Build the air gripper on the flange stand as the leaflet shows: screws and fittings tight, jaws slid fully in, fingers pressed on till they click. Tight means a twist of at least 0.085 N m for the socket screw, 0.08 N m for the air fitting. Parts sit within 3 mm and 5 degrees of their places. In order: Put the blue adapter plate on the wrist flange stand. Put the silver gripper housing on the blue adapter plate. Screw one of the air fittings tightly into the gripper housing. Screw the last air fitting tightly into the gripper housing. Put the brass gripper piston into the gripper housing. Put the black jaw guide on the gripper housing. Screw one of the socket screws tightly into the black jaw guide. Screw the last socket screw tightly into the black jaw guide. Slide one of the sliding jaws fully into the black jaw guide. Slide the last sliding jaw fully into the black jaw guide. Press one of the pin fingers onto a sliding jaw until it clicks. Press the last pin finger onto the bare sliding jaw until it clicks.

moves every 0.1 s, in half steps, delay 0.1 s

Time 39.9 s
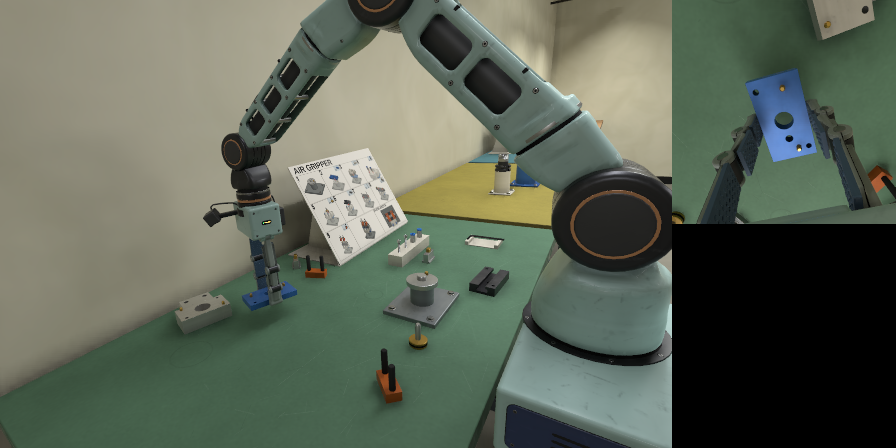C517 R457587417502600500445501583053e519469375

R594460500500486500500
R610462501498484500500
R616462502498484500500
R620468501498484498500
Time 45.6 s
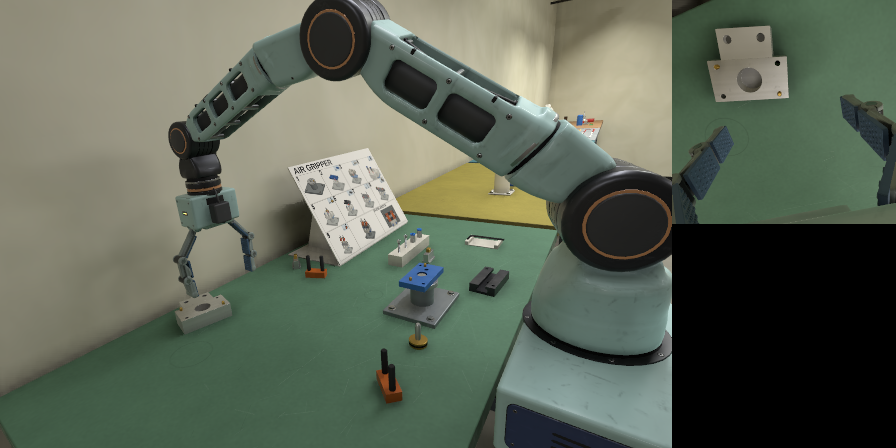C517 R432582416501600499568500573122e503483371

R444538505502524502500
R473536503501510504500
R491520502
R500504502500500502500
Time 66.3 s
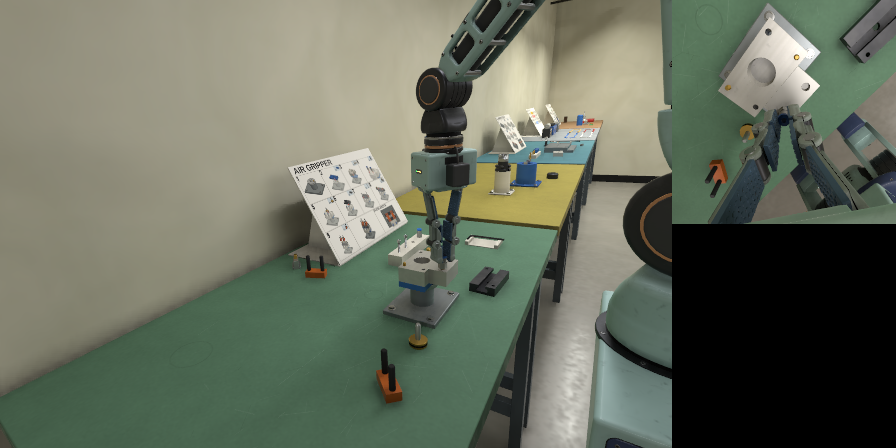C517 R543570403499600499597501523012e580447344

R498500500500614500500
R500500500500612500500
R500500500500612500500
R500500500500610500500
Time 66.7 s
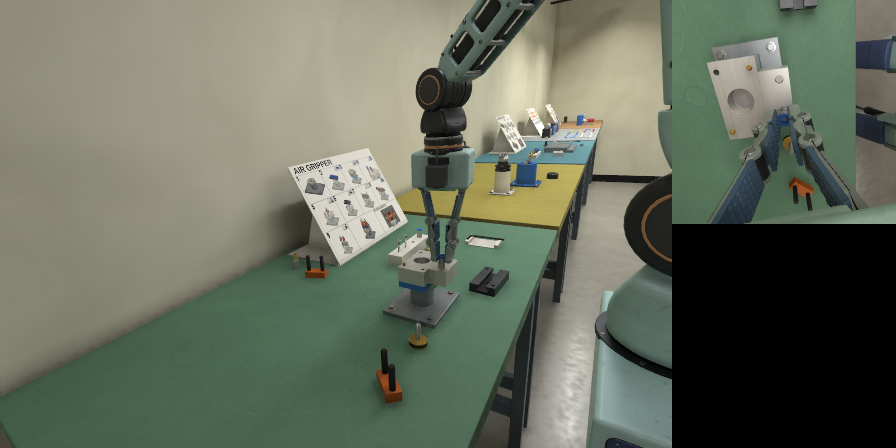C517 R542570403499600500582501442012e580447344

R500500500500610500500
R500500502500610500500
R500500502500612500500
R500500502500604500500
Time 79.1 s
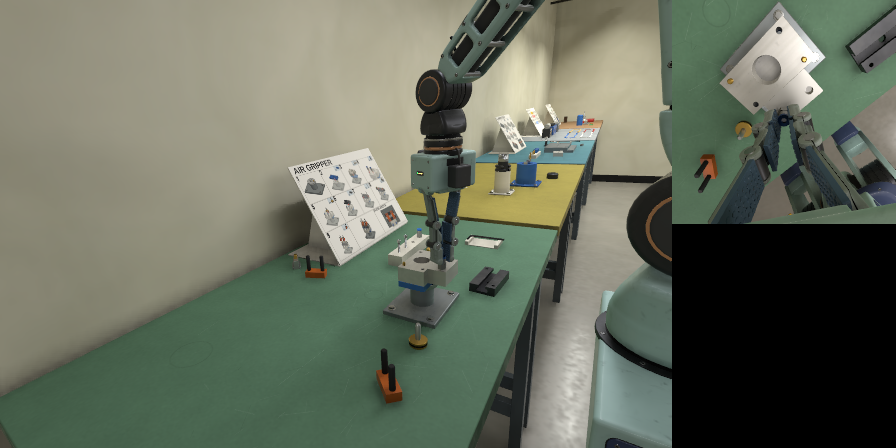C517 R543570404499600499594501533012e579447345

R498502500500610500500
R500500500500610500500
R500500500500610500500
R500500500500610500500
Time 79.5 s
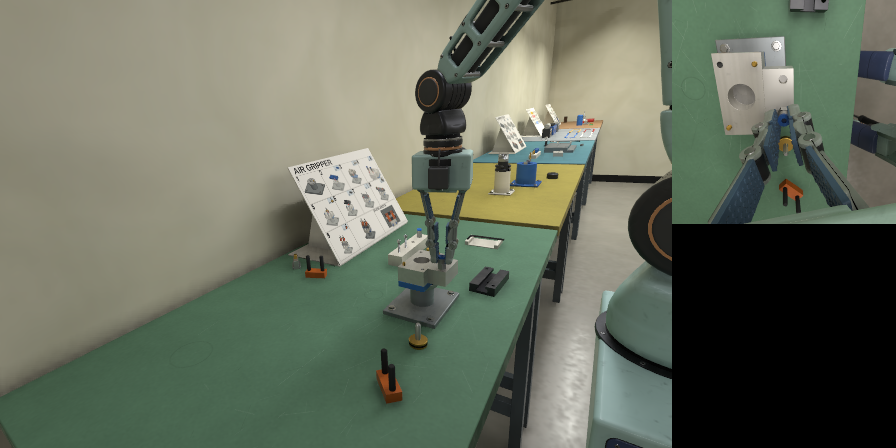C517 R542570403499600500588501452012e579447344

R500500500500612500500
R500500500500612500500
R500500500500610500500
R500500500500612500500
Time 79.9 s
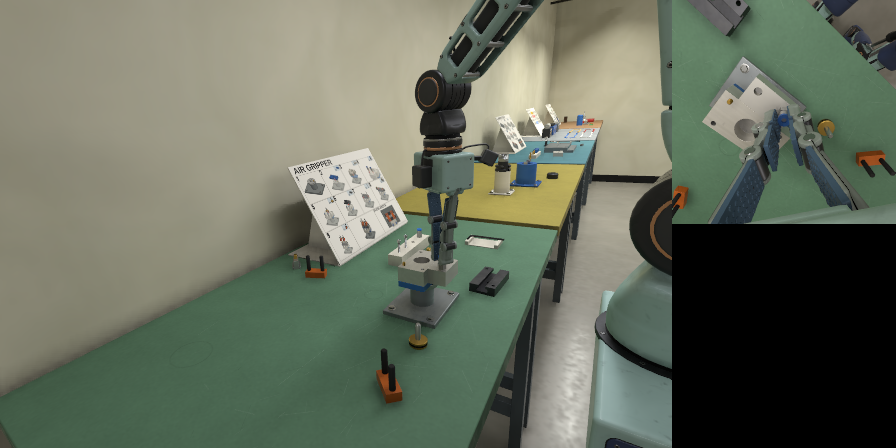C517 R541570403499600501532501405012e579447344

R500500500500604500500
R500500500500564500500
R500500500500524500514
R500500500500504500510
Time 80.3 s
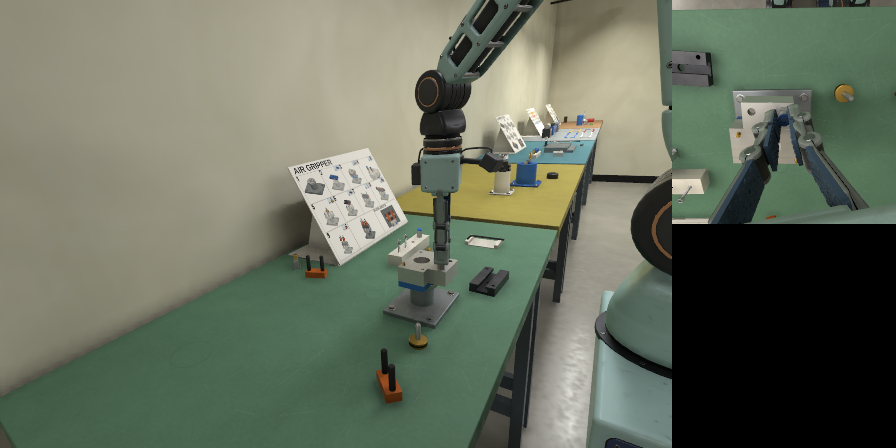C517 R541570403500600501463501407012e579447344

hold
hold
hold
hold
R502500500500454500500
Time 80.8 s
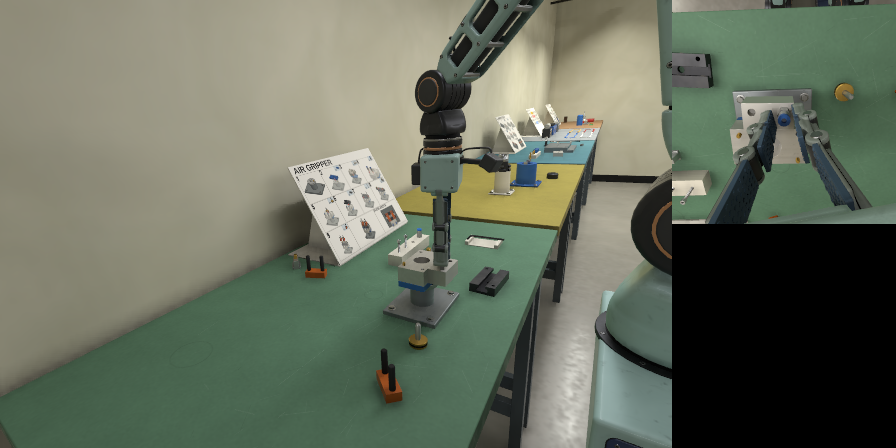C517 R541570403500600501462501407022e579447344

R502500500500406500500
R500500498500388500500
R500500498500388500500
R500500500500390500500
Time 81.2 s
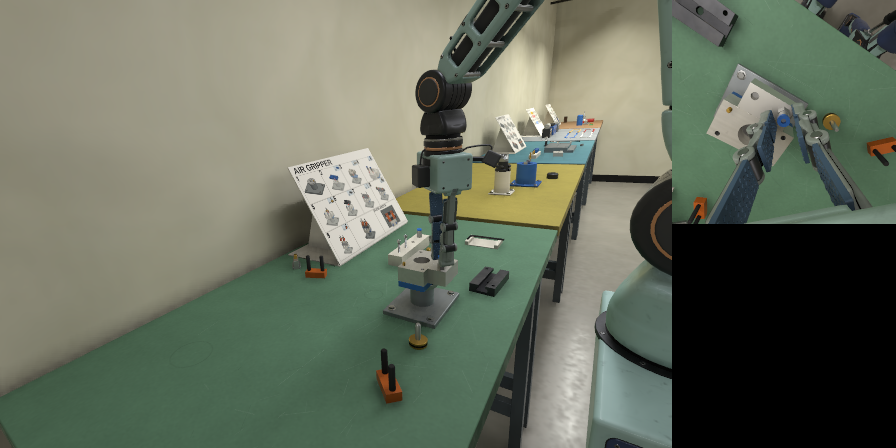C517 R541570403500600501528501404022e579447344

R500500500500390500500
R500500500500388500500
R500500500500388500500
R500500500500388500500
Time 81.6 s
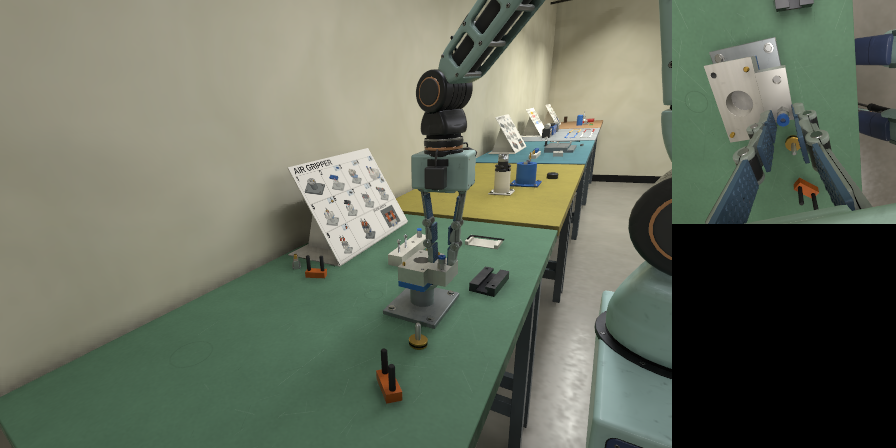C517 R543570403499600500590501456022e579447344

R500500500500388500500
R500500500500388500500
R500502500500390500500
R500502500500390500500
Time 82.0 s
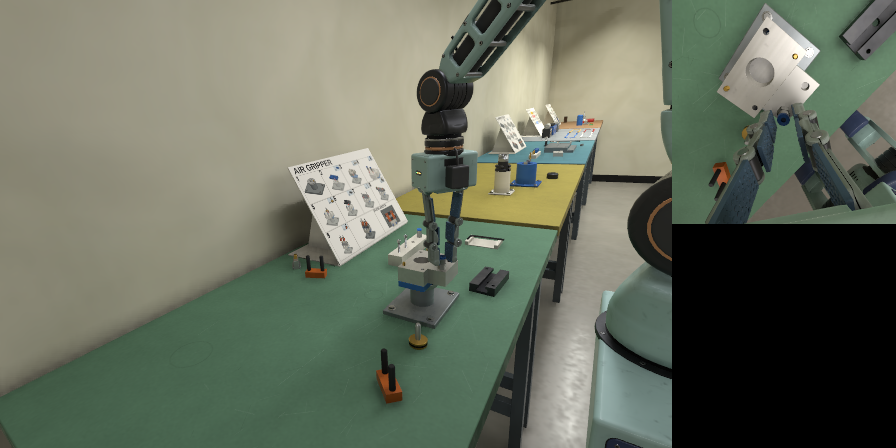C517 R543570404499600500592501539022e580447344

R500500500500390498500
R500498500500388498500
R500500500500388500500
R500500500500390500500
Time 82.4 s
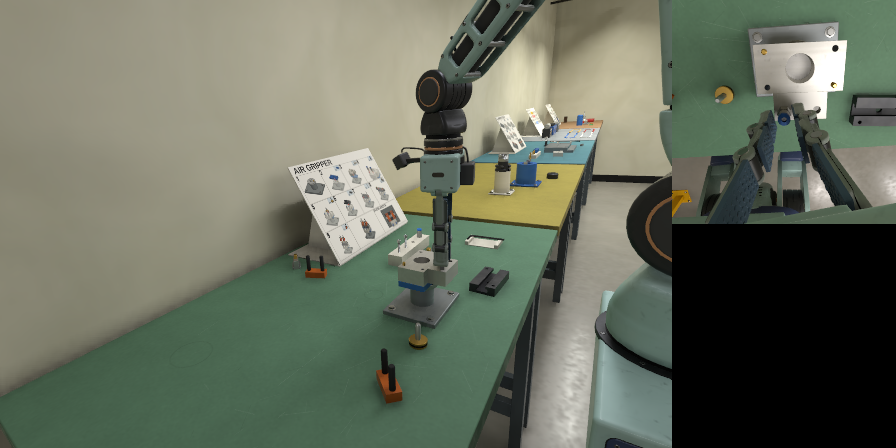C517 R543570405500600499531501595022e580447344

R500500500500390500500
R500500500500388500500
R500500500500390500500
R500500500500390500500
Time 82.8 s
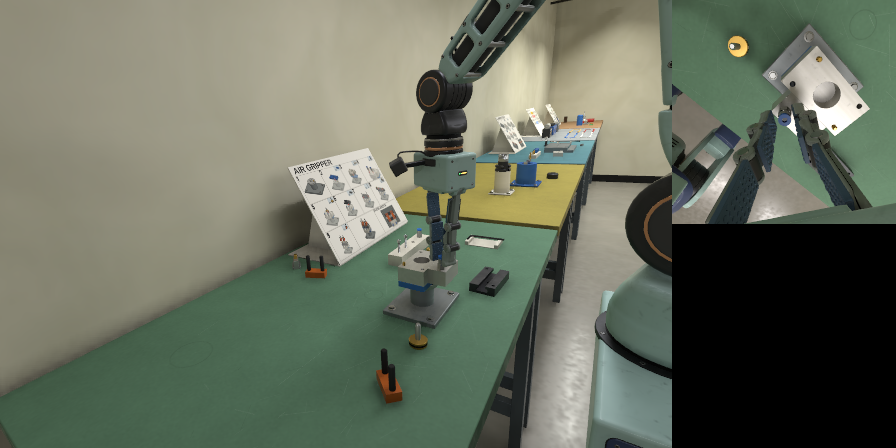C517 R542571405501600499450501587022e580447345

R502500500500388500500
R502500500500388500500
R500500500500394500500
R498500500500434500500
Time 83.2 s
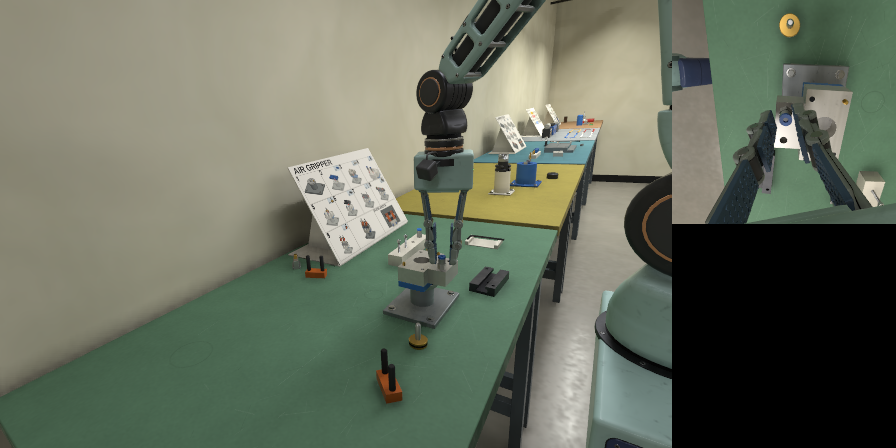C517 R541571405501600500402501521022e580447345

R500500500500478500478
hold
hold
hold
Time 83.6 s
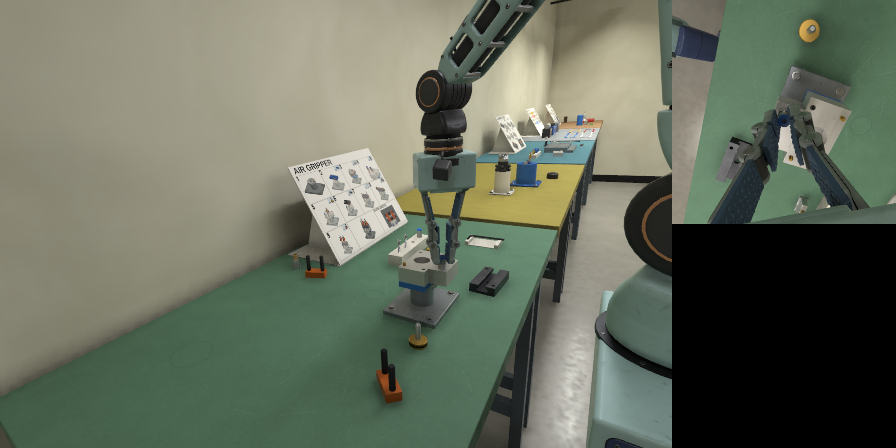C517 R541571405501600500400501501013e580447345

hold
hold
hold
hold
R500498500500548500500
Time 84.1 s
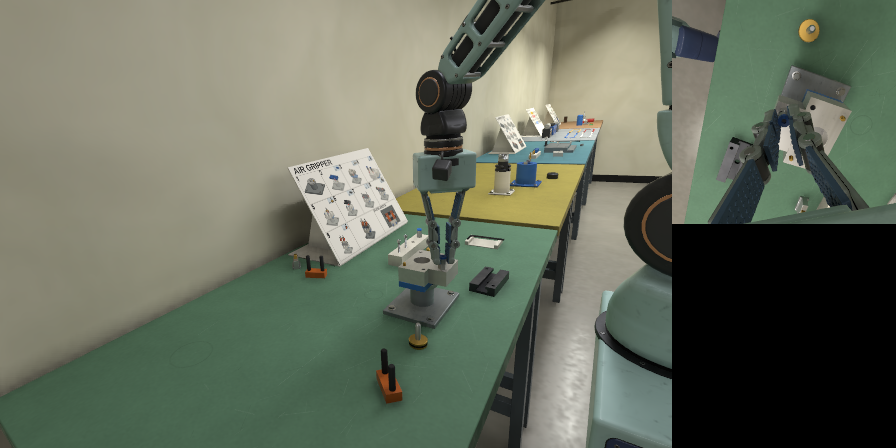C517 R541571405501600500400501502012e580447345

R500498500500594500500
R500498500500610500500
R500498502502610500500
R500500502500612500500
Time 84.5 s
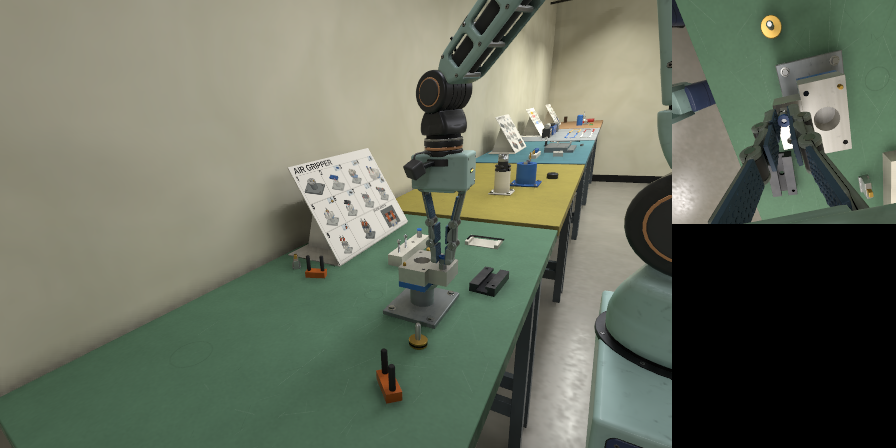C517 R542571405501600499423501563012e580447345

R500500500500610500500
R500500500500610500500
R500500500500610500500
R500500498500610500500
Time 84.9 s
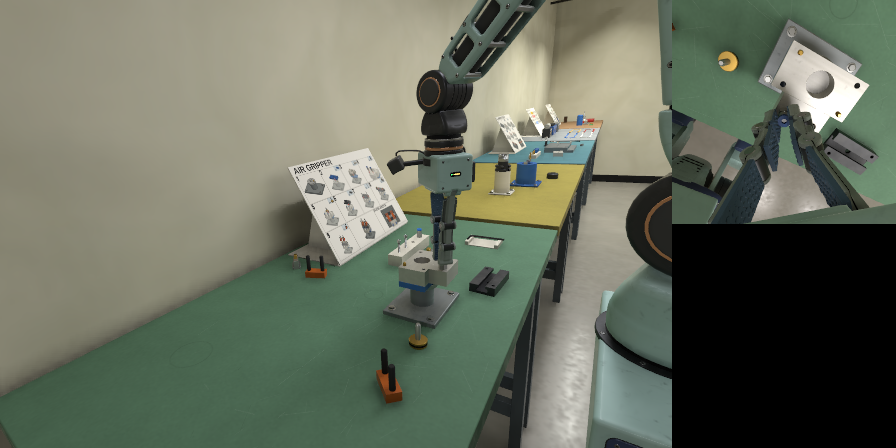C517 R543571405500600499496501600012e579447345

R500500498500612500500
R498500500500610500500
R498500500500612500500
R500500500500614500500
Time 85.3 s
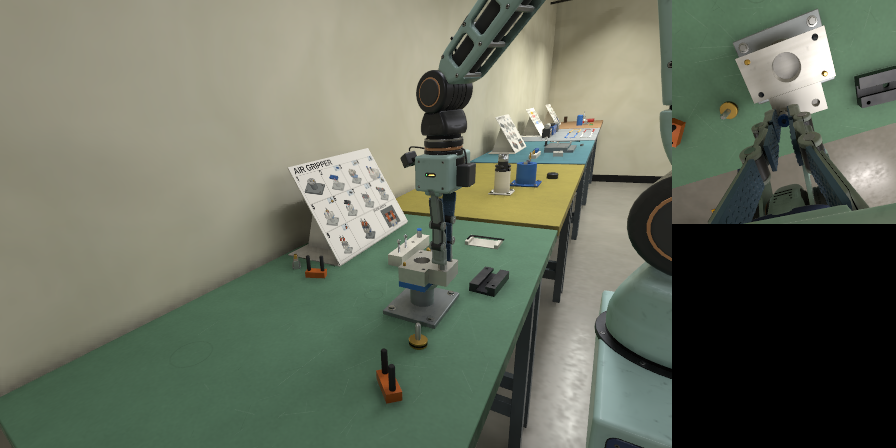C517 R543571404500600499572501570012e579447344

R500500500500612500500
R500500500500610500500
R500500500500612500500
R500500498500614500500
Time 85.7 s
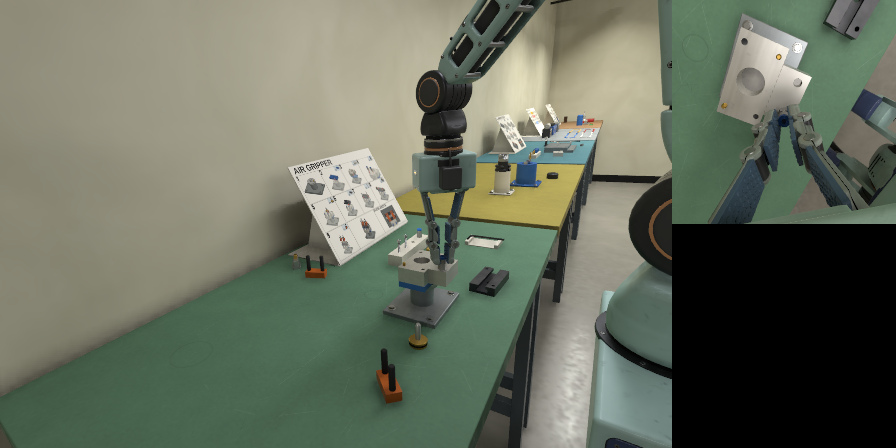C517 R543571403499600500600501492012e579447344

R500498498500610500500
R500498498500610500500
R502498500500614500500
R502498500500614500500
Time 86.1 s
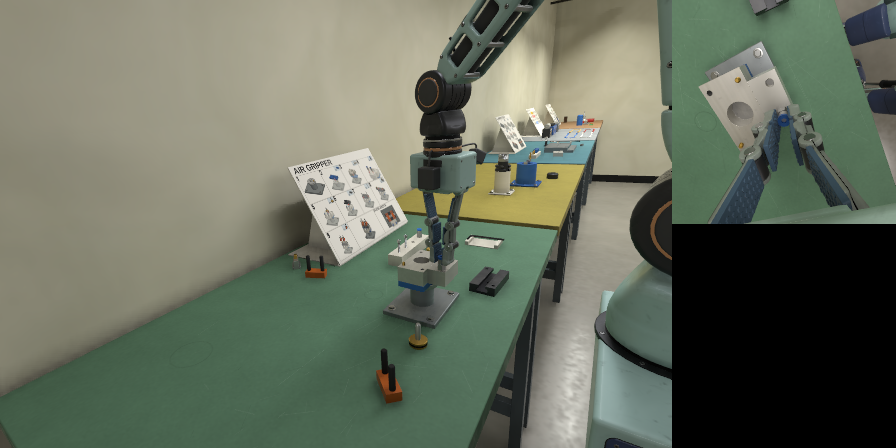C517 R542571403499600501561501420013e579447344

R500498500500614500500
R500498500500612500500
R500498500500604500500
R500500500500566500500
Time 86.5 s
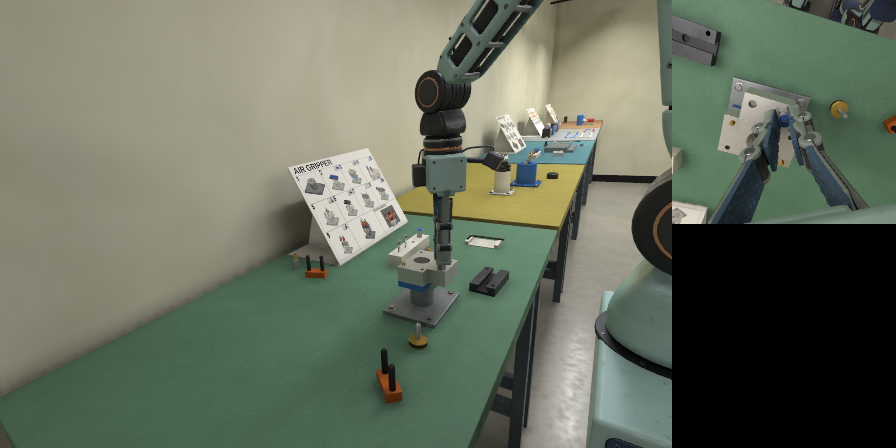C517 R541571403500600501481501402013e579447344

R500500502502524500500
hold
hold
R500500502500500500515
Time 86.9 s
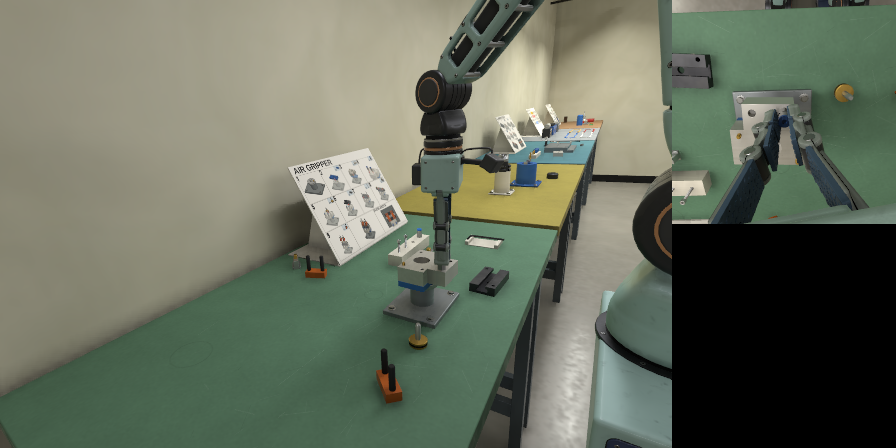C517 R541571403500600501462501407012e579447344

R500500502500500500510
hold
hold
hold
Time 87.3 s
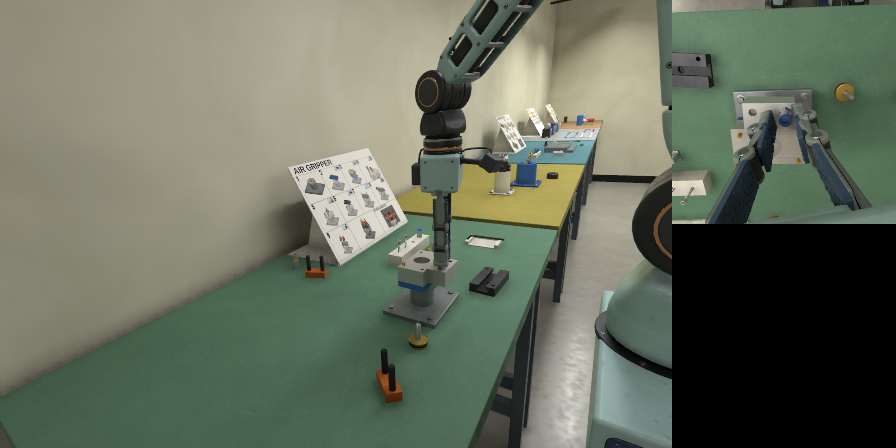C517 R541571403500600501462501407022e579447344

hold
R500480502500498500500
R500462512500492500500
R502462543500470500500
R505476576500446500514
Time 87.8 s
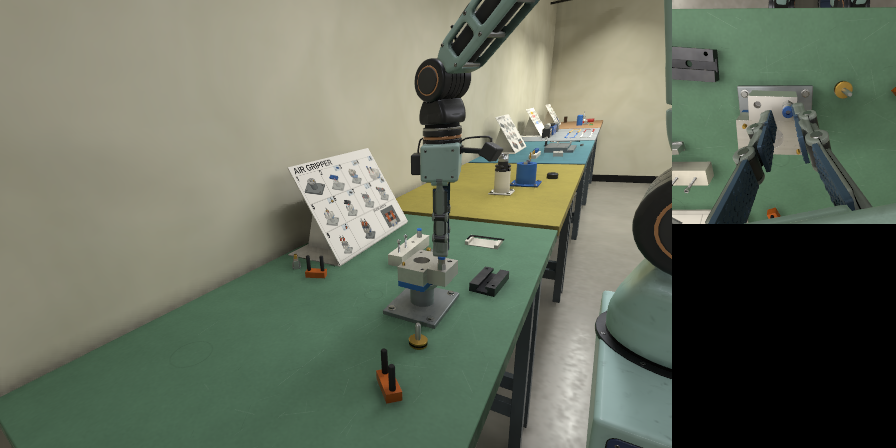C517 R541565405500600501468501405022e580447343

R510490606498424500500
R515496621500408500500
R516504625500402500500e471528588
R516508625502398500500
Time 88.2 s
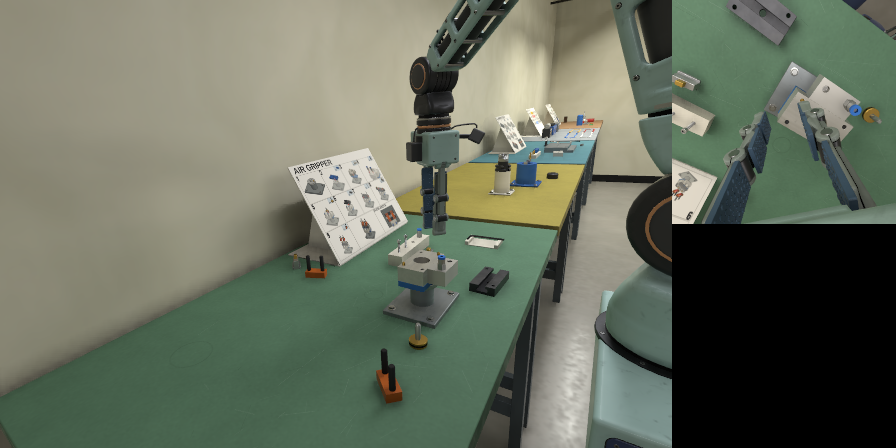C517 R544563429499600500528500404036e573450355

R516514627502398500500
R515516629502396500500
R514522625502400500500
R512528627502398502500
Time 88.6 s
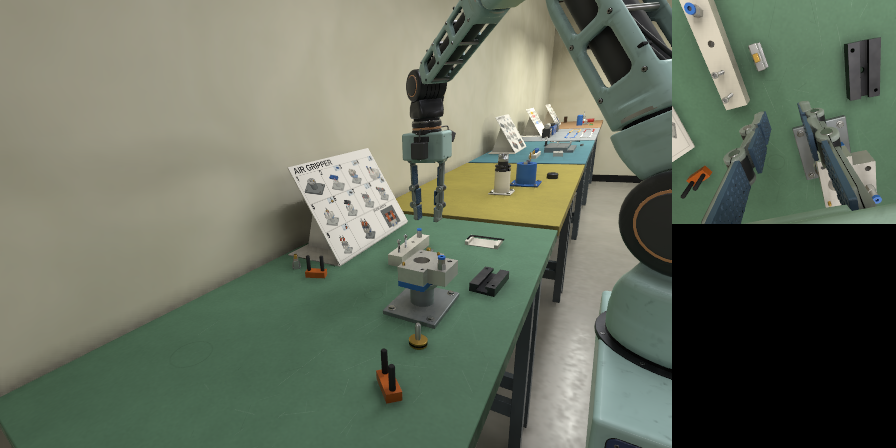C517 R548566456500600499587500450036e569460377

R510532628502398502500
R507536630502400500500
R508542618504412501500
R507548599504430501500
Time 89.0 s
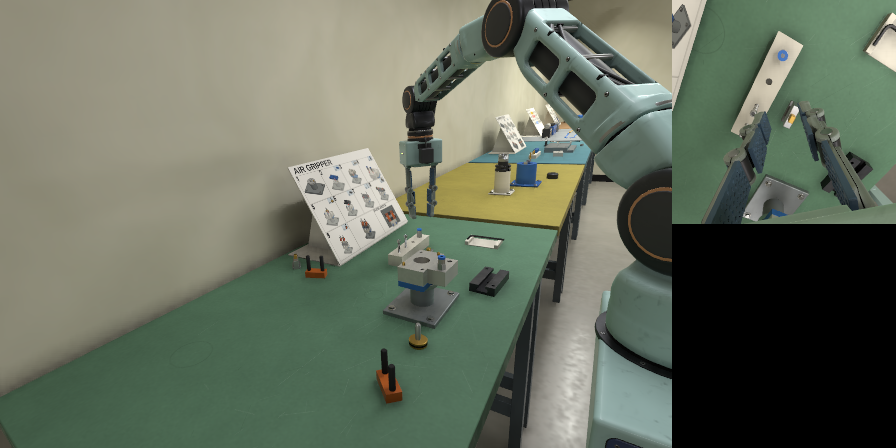C517 R551572481500600498599501514036e571479401

R506546564504456501500
R502540529502482500500
R498522508504494501500
hold
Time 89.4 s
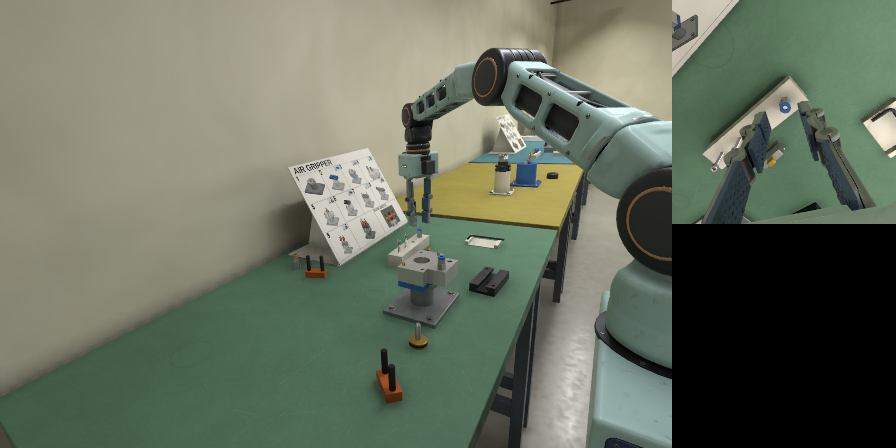C517 R553582497500600498588501548036e572497413

hold
hold
hold
hold
R500512502
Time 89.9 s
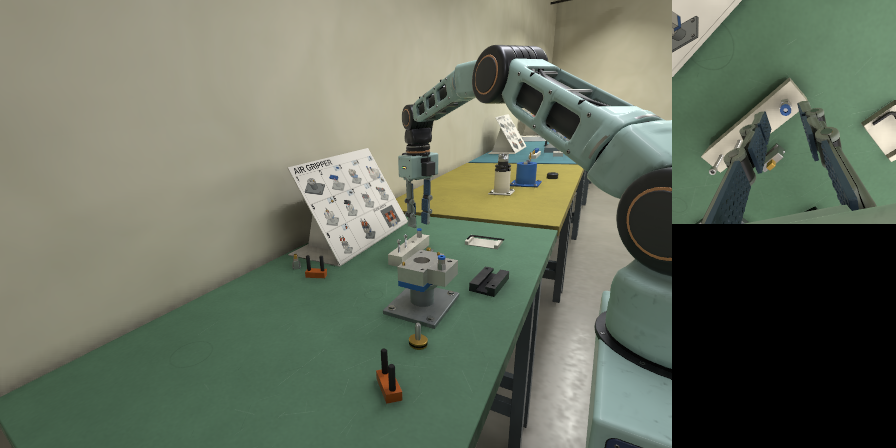C517 R553582497499600499587501549036e572496413

R501524504
R499528504
R498524502
R498514502
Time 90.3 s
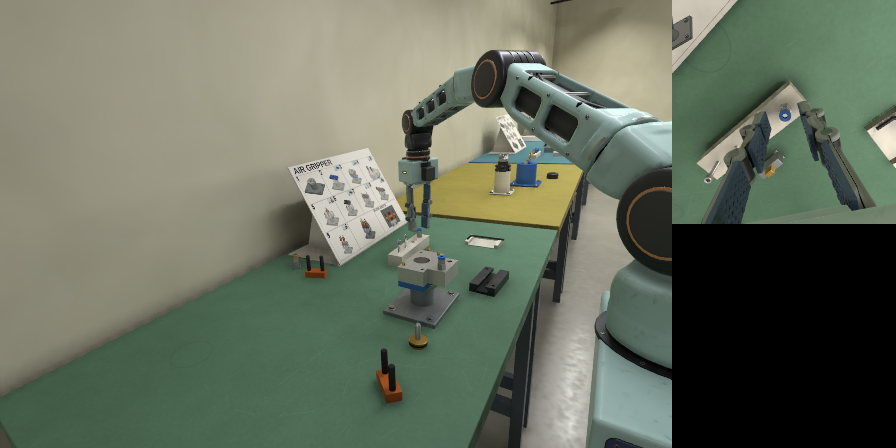C517 R553586497499600499587501549036e572498414

R500506500
hold
hold
hold
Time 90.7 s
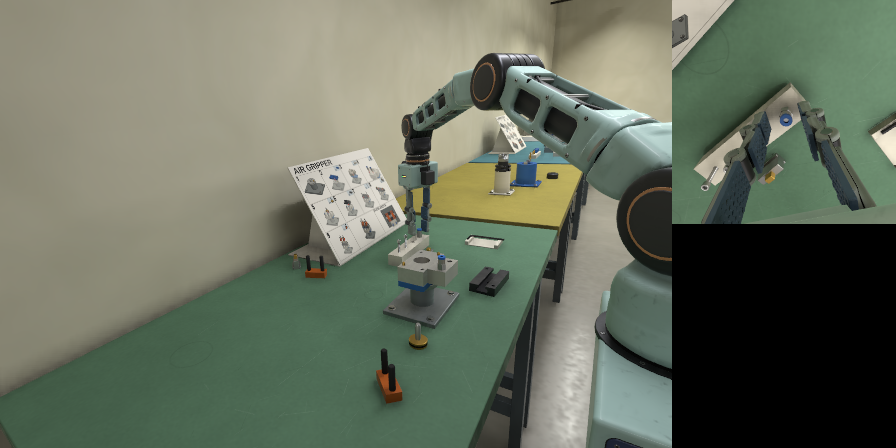C517 R553588497499600499587501549036e571499414

R500500500500500500464
hold
hold
hold
hold
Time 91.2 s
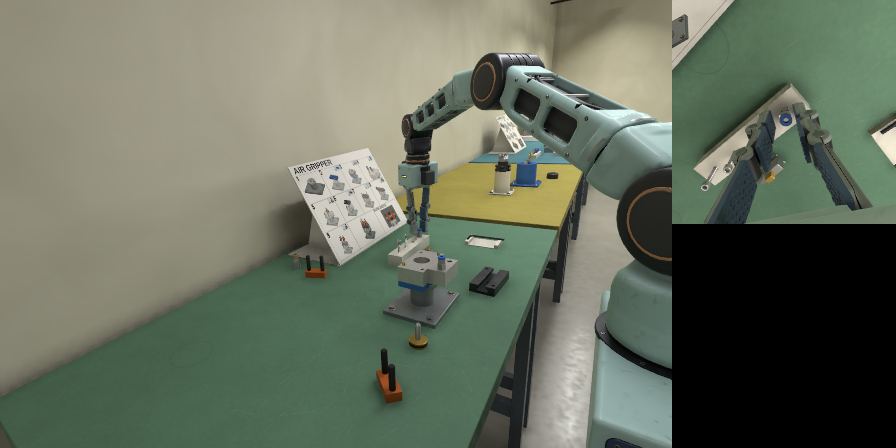C517 R553588497499600499587501549019e571499414

hold
hold
hold
hold
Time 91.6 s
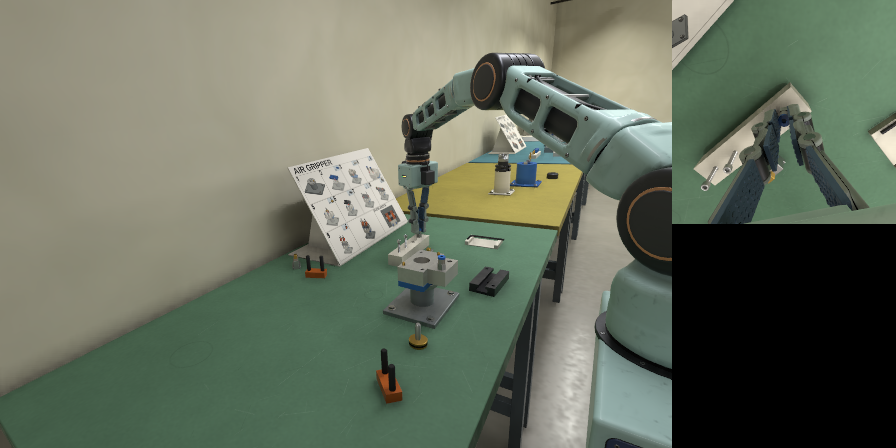C517 R553588497500600499587501549012e571499414

hold
R500476502
R499456504
R500448502
R500456498
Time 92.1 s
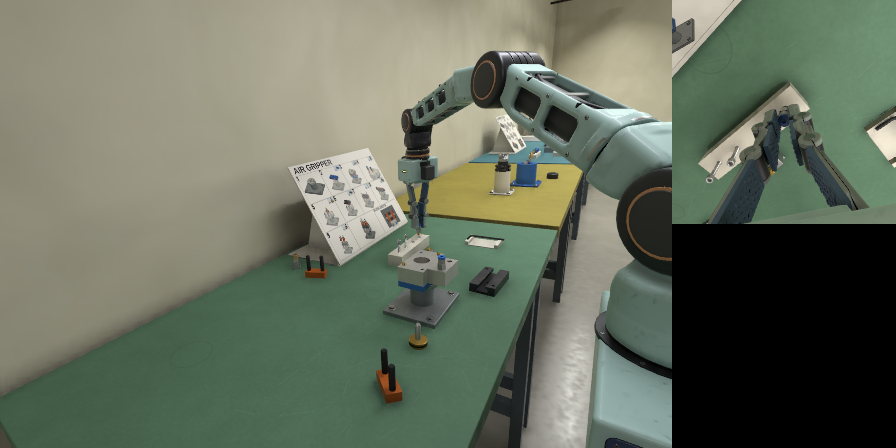C517 R553584498499600500587501549012e572498414

R500474498
R500492500
hold
hold
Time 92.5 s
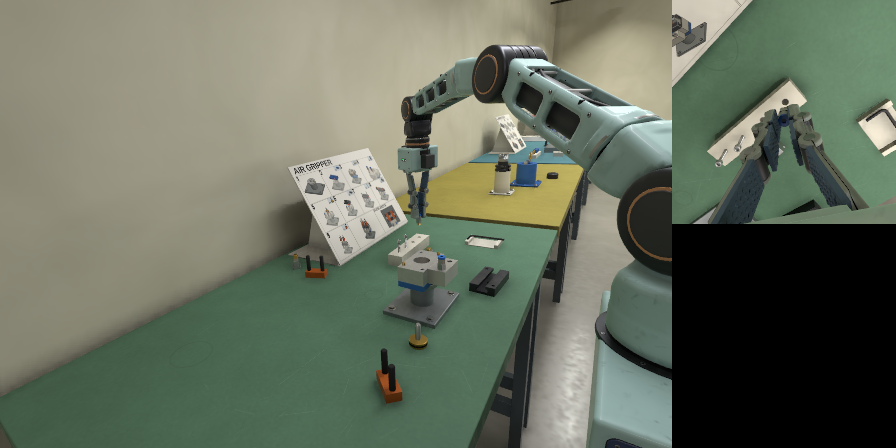C517 R553577498499600500587501549012e572496413

R501480484500484500500
R503462464500466500500
R502452429500440500500
R500454398498414500500
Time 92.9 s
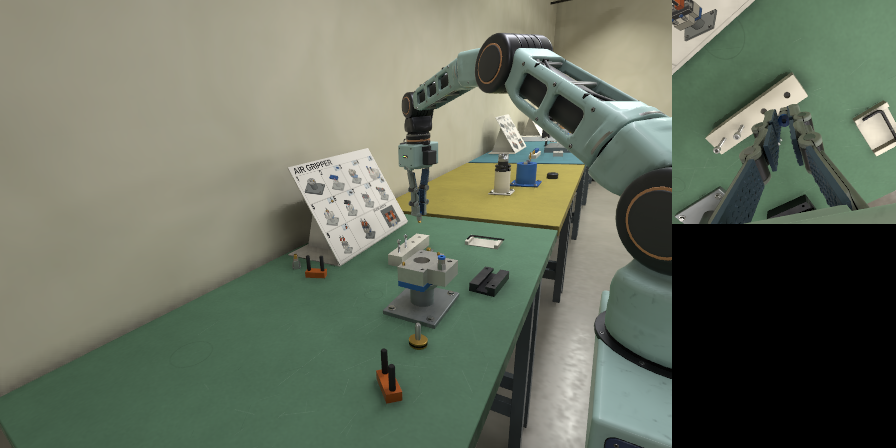C517 R553575496499600499583501556012e573490410

R497458379498400498500e541398416
R496464373498394498500e542410412
R494470373496390499500
R492474376496392499500
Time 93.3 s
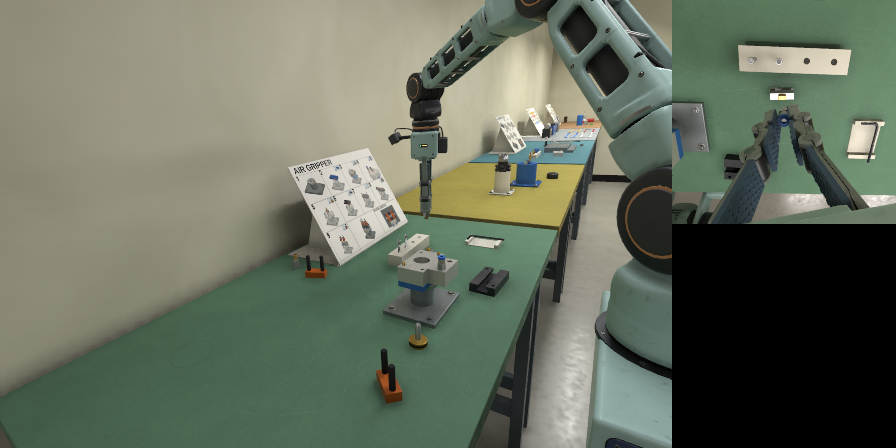C517 R552565470501600501521499598012e581467390

R494480376496390499500
R496484375496390499500
R497492371496390499500
R495500369498392500500
